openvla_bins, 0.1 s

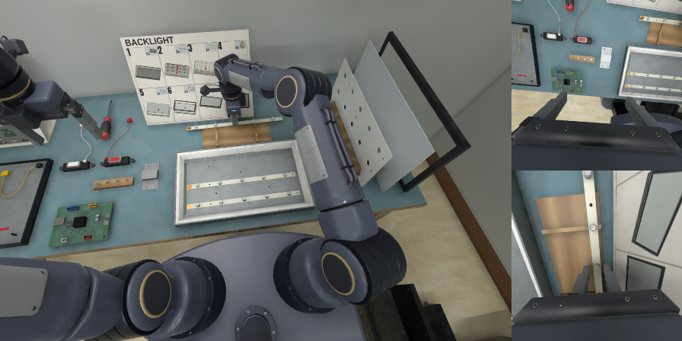R -80 -196 893, 0 47 88, -14 -87 47, 26. L -396 -72 493, 0 47 88, 99 -13 7, 110. Base. Head -8 62. Camera 736, 0 -47 -88

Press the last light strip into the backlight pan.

128 129 130 128 128 128 60 128 128 128 128 128 128 255 128 128 128 128 128
